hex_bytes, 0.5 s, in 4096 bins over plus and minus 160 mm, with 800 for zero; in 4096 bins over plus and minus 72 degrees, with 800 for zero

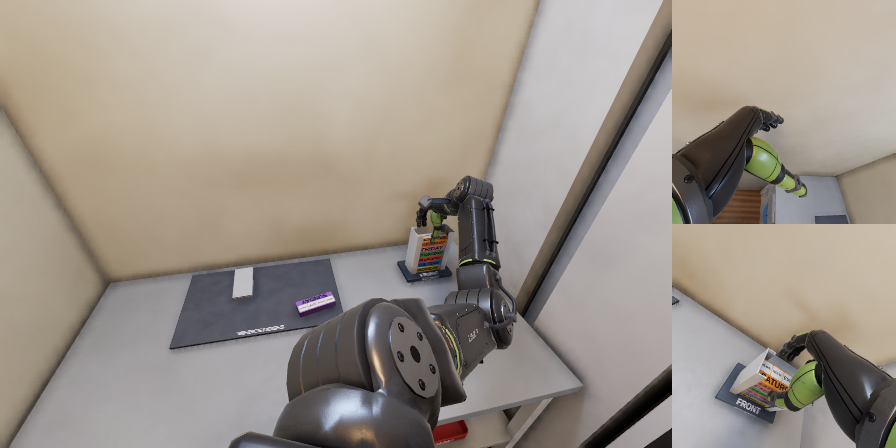R 267 484 695, -2 100 9, -20 -10 98, 58, tips 15 10 124, 23 82 126, 6 83 126, -10 40 59, -22 40 53. L -414 -99 -57, -29 59 75, 90 -10 43, 96, tips 15 12 123, 21 -106 124, 4 -106 125, -13 -107 122, -28 -104 102. Base. Head -79 33. Camera 1447, 0 55 83, 100 0 0

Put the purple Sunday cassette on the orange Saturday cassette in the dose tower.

BC07486607077767B263280480D8008008008008008008008018058257FD80C82A7FE7FE7FD800800800000800800800800800800800800800800800800800800800800800800800800
